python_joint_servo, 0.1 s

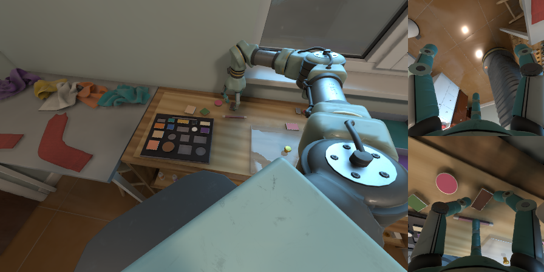R joints 75 61 -87 73 -122 93 -55, 511 -494 51, 0 0 -100, -78 -63 0, 55, tips 0 -18 147, 39 22 147, -39 22 147. L joints 131 70 -111 86 -131 139 -83, 425 510 343, -1 0 -100, 70 -71 0, 142, tips 0 82 147, 71 -41 147, -71 -41 147. Torso joints 354. Base. Head -34 54. Camera 86 -40 598, 48 -32 -81, -56 -83 0
right.servo_j([1.309, 1.069, -1.515, 1.278, -2.127, 1.631, -0.955])
right.gripper.move(0.055)
right.move_thumb(0.000, -0.018, 0.147)
right.move_index(0.039, 0.022, 0.147)
right.move_middle(-0.039, 0.022, 0.147)
left.servo_j([2.284, 1.223, -1.944, 1.498, -2.282, 2.422, -1.454])
left.gripper.move(0.142)
left.move_thumb(0.000, 0.082, 0.147)
left.move_index(0.071, -0.041, 0.147)
left.move_middle(-0.071, -0.041, 0.147)
torso.move(0.354)
base.move(0.000, 0.000, 0.000)
head.move(-0.589, 0.947)

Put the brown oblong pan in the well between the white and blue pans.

right.servo_j([1.303, 1.063, -1.514, 1.262, -2.124, 1.623, -0.961])
right.gripper.move(0.056)
right.move_thumb(0.000, -0.017, 0.147)
right.move_index(0.038, 0.022, 0.147)
right.move_middle(-0.038, 0.022, 0.147)
